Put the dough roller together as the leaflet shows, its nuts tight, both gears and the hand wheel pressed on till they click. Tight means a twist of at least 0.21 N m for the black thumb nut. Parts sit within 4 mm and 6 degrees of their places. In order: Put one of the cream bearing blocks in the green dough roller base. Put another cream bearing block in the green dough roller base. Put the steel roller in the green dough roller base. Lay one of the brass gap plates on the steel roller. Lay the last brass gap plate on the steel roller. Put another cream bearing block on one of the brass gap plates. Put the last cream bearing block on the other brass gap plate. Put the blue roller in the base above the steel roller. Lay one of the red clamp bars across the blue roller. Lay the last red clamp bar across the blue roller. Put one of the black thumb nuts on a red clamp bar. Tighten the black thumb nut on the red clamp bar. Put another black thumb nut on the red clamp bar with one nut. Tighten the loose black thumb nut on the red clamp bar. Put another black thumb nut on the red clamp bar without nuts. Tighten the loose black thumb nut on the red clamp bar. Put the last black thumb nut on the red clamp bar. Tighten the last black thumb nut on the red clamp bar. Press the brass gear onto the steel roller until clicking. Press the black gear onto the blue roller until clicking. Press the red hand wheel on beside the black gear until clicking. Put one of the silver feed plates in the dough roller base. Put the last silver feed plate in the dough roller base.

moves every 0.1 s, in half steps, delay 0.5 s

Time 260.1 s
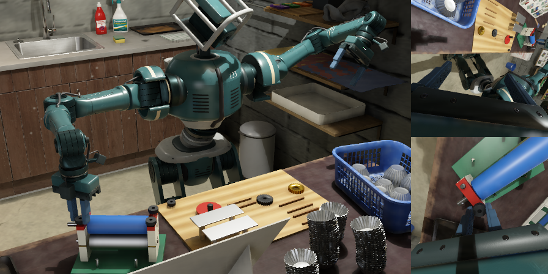C525 R420679511500600500589500453025e394630580 L617628655450579465427439468110e610616733

R500500500500614500500
R500500500500614500500
R500500500500614498500
R500500502500614498500
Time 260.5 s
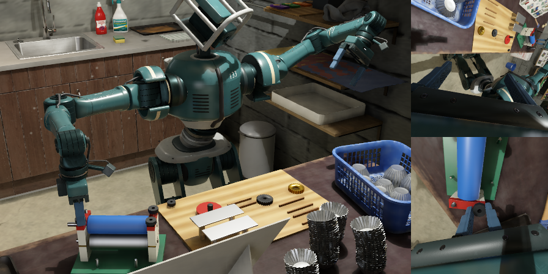C525 R420679511500600500524500403025e394631580 L617628655450579465427439468110e610616733

R500500502500614498500
R500500502502616498500e502494498
R500500502502616498500
R500500502500614498500
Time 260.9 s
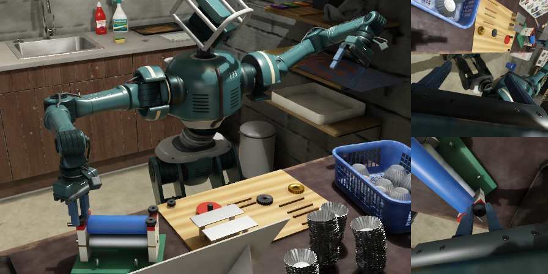C525 R420679511499600500443499418025e394630580 L617628655450579465427439468110e610616733

R500500502500614498500
R500500502500614498500
R500500502500614498500
R500500502500614498500
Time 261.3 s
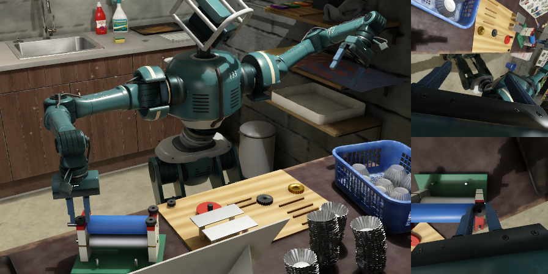C525 R420679511499600500401499488025e394630580 L617628655450579465427439467110e610616733

R500500502500612498500e500494500
R500500502500614498500
R500500500500614498500
R500500500500614498500
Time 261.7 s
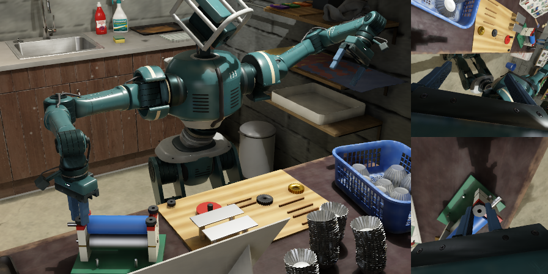C525 R420679511499600500425500566025e394631580 L617628655450579465427439467110e610616733

R500500500500614498500
R500500500500588498500
R500500500500544498500
hold
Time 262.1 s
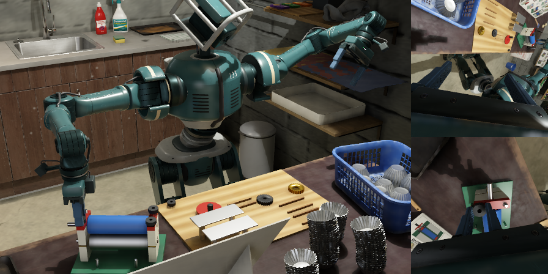C525 R420679511499600500500500600025e394630580 L617628655450579465427439467110e610616733

R500500500500502498500
hold
hold
R500500500500500500514
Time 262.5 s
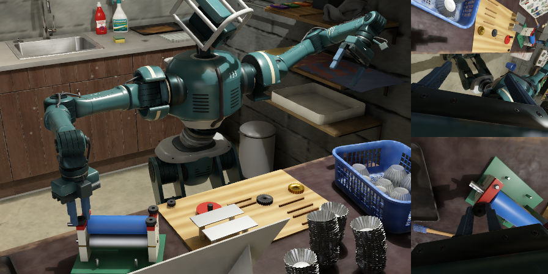C525 R420679511499600500572501569025e394631580 L617628655450579465427439468110e610616733

R500500500500500500509
hold
hold
R500500500500474498500
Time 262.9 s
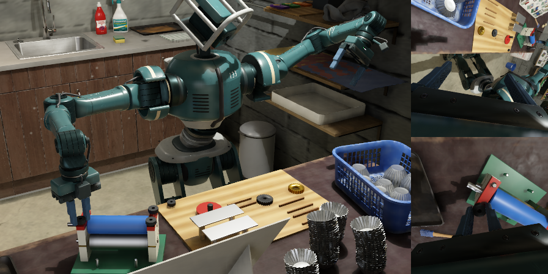C525 R420679511499600500574501567025e394631580 L617628655450579465427439468110e610616733

R500500500500430500500
R500500500500398500500e500492502
R502500500500386500500
R500498500500386500500
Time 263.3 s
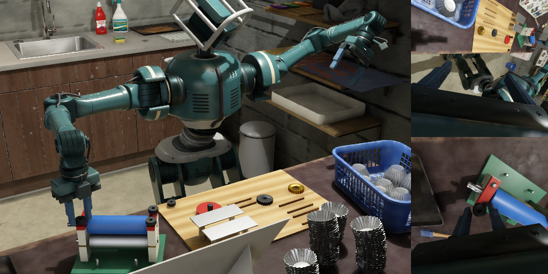C525 R420679511499600500574501567034e394631580 L617628655450579465427439468110e610616733

R500500500500386500500
R500500500500386500500
R500500500498386500500
R500500500498386500500
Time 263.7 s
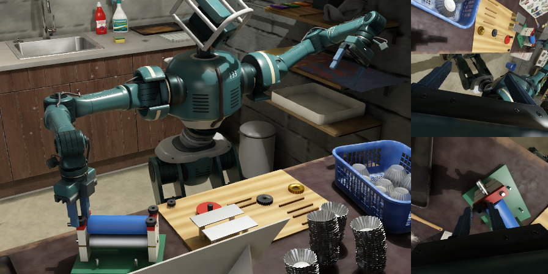C525 R420679511500600500528500596034e394630580 L617628655450579465427439468110e610616733

R500502500500384500500
R500502500500386502500
R500500500498386500500e498494502
R500500502498386500500
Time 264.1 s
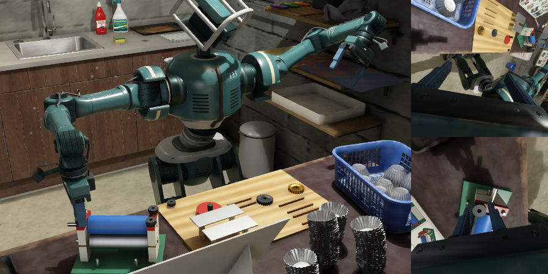C525 R420679511500600500439500579034e394630580 L617628655450579465427439468110e610616733

R500498500500386500500
R500500500500388500500
R500500500500386500500
R500500500500386500500
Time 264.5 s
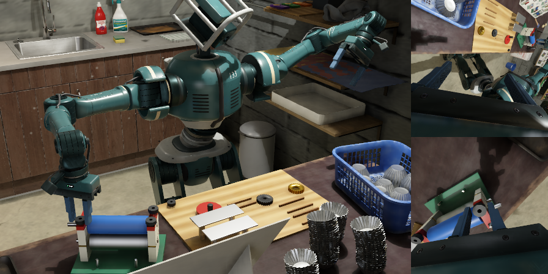C525 R420679511499600500401499516034e394631580 L617628655450579465427439468110e610616733

R500500500500386500500
R500500500500386500500
R500500500500386500500e500494502
R500500500498386500500
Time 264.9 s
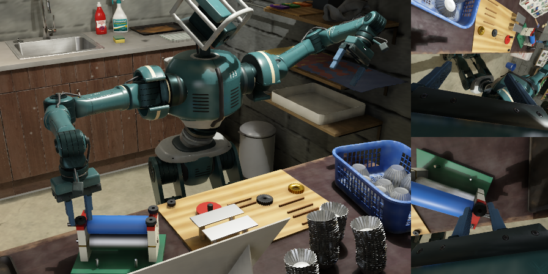C525 R420679511500600500429500429034e394631580 L617628655450579465427439468110e610616733

R500498500498388500500
R500500500500386500500
R500502500500386500500
R500500500500384500500
